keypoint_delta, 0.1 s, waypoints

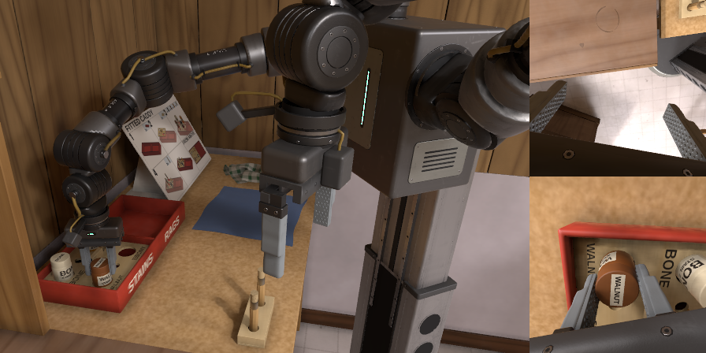R -352 605 788, 0 100 0, -99 0 -11, 41. L 48 264 409, 0 100 0, 52 0 86, 110. Base. Camera 683, 1 42 91, 100 -3 0

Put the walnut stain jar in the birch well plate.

R499499500519500502485501498 L500500501501500499499500500 B500500500
